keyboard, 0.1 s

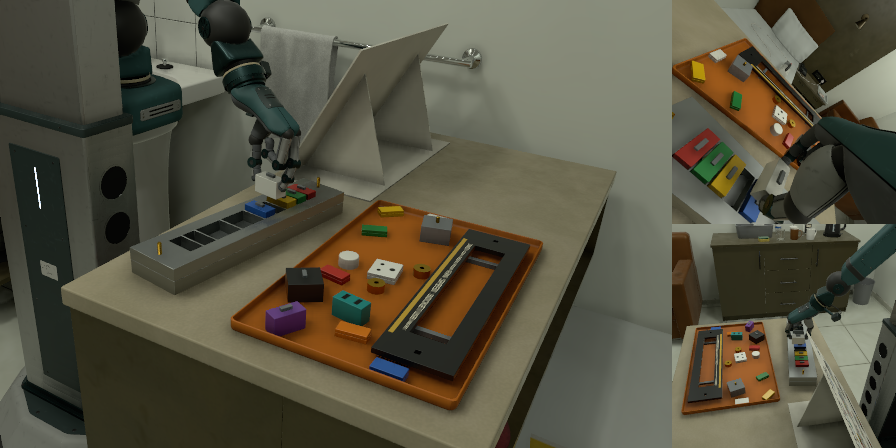R -76 379 954, -8 99 -10, 77 0 -63, 25, tips 15 19 124, 15 73 125, 7 45 63. Base. Camera 475, 3 43 90, 100 -6 0

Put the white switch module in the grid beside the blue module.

> f1 x15
